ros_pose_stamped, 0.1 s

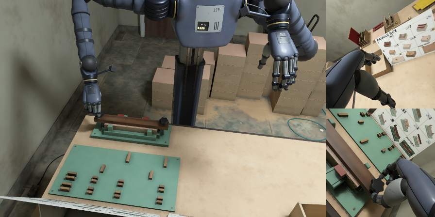R 278 -507 103, 0 1 -100, 100 8 0, 24, tips 15 20 124, 15 74 125, 6 43 74, -10 40 66, -21 39 60. L 576 61 463, 0 0 -100, -100 0 0, 96, tips 15 12 123, 21 -106 124, 4 -106 125, -13 -107 122, -28 -104 102. Base. Camera 1207 -367 902, -75 13 -65, 14 99 3
right_pose: {position: {x: 0.2782, y: -0.5067, z: 0.1033}, orientation: {x: -0.677, y: -0.736, z: -0.003, w: 0.001}}
right_gripper: {position: 0.0236}
right_thumb: {thumb_x: 0.0153, thumb_y: 0.0200, thumb_z: 0.1240}
right_index: {index_x: 0.0150, index_y: 0.0737, index_z: 0.1254}
right_middle: {middle_x: 0.0065, middle_y: 0.0435, middle_z: 0.0741}
right_ring: {ring_x: -0.0096, ring_y: 0.0403, ring_z: 0.0657}
right_little: {little_x: -0.0208, little_y: 0.0387, little_z: 0.0598}
left_pose: {position: {x: 0.5758, y: 0.0613, z: 0.4629}, orientation: {x: 0.707, y: -0.707, z: -0.001, w: 0.000}}
left_gripper: {position: 0.0960}
left_thumb: {thumb_x: 0.0151, thumb_y: 0.0120, thumb_z: 0.1231}
left_index: {index_x: 0.0211, index_y: -0.1057, index_z: 0.1242}
left_middle: {middle_x: 0.0040, middle_y: -0.1062, middle_z: 0.1253}
left_ring: {ring_x: -0.0125, ring_y: -0.1069, ring_z: 0.1215}
left_little: {little_x: -0.0281, little_y: -0.1044, little_z: 0.1022}
base: {forward: 0.0000, left: 0.0000, turn_left: 0.000}

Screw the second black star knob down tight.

right_pose: {position: {x: 0.2783, y: -0.5066, z: 0.1033}, orientation: {x: -0.677, y: -0.736, z: -0.003, w: 0.001}}
right_gripper: {position: 0.0218}
right_thumb: {thumb_x: 0.0153, thumb_y: 0.0192, thumb_z: 0.1241}
right_index: {index_x: 0.0151, index_y: 0.0693, index_z: 0.1255}
right_middle: {middle_x: 0.0065, middle_y: 0.0435, middle_z: 0.0743}
right_little: {little_x: -0.0207, little_y: 0.0386, little_z: 0.0599}
left_pose: {position: {x: 0.5758, y: 0.0614, z: 0.4629}, orientation: {x: 0.707, y: -0.707, z: 0.000, w: 0.000}}
